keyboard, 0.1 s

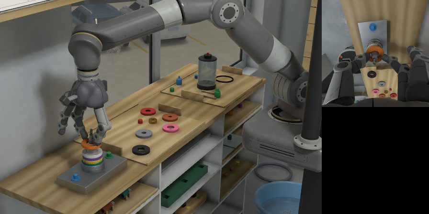R -197 678 1372, 0 100 0, -76 0 66, 31, tips 0 -27 176, 30 95 176, 0 28 178, -30 95 176. Base. Camera 812, 0 39 92, 100 -1 0

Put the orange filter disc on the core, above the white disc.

> d1 f1 w1 x15
